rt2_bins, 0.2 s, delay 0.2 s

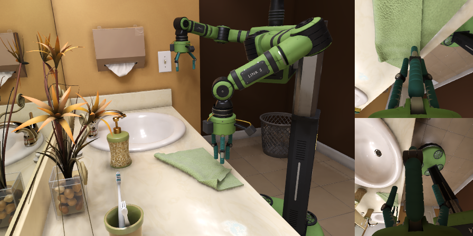R 496 42 1054, 0 0 -100, 0 -100 0, 102. L 88 544 860, 0 0 -100, 39 -92 1, 29. Camera -198 1319 1272, 48 -82 -32, -87 -49 -4

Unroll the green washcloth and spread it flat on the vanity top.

0 128 128 128 128 128 128 0 127 129 115 129 128 125 185
